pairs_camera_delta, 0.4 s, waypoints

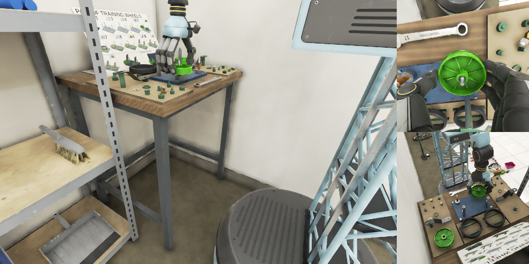R -80 -271 778, -3 87 49, -68 34 -65, 100, tips 0 -64 176, 30 52 178, 0 60 178, -30 52 178. Base. Camera 1012, 3 -87 -49

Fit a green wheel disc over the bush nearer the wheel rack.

position x=+0 y=+6 z=+3 rotation rx=+0.0 ry=-0.1 rz=+0.0 grip=-15 thumb thumb_x=+0 thumb_y=+14 thumb_z=+0 index index_x=+0 index_y=-6 index_z=+0 middle middle_x=+0 middle_y=-12 middle_z=+0 ring ring_x=+0 ring_y=-7 ring_z=+0
